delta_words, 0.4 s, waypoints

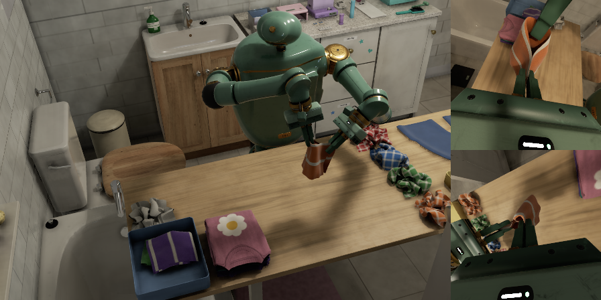R 206 920 1193, 21 96 -17, -97 18 -16, 2. L 273 968 1212, -72 65 -25, -33 0 94, 5. Base. Camera 1243, -4 62 79, 100 7 0

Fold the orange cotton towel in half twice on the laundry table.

R right 0 open 2 L left 1 down 1 tipleft 1 open 1 B500500500
